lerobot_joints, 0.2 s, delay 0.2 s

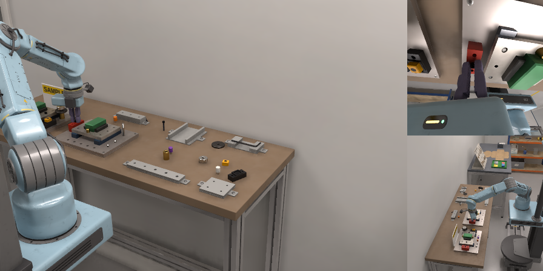R joints -65 54 -49 92 29 67 142, 518 327 55, 0 0 -100, 34 -94 0, 8. Torso joints 530. Base. Camera -611 -850 743, 78 45 -43, 50 -87 0
{"j1.pos": -64.9, "j2.pos": 53.9, "j3.pos": -49.5, "j4.pos": 91.7, "j5.pos": 28.8, "j6.pos": 67.3, "j7.pos": 141.7, "grip.pos": 11, "t1.pos": 530.5, "forward.pos": 0.0, "left.pos": 0.0, "turn_left.pos": 0.0}

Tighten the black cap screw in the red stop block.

{"j1.pos": -65.9, "j2.pos": 54.6, "j3.pos": -51.4, "j4.pos": 91.8, "j5.pos": 30.0, "j6.pos": 68.5, "j7.pos": 147.2, "grip.pos": 0, "t1.pos": 530.6, "forward.pos": 0.0, "left.pos": 0.0, "turn_left.pos": 0.0}
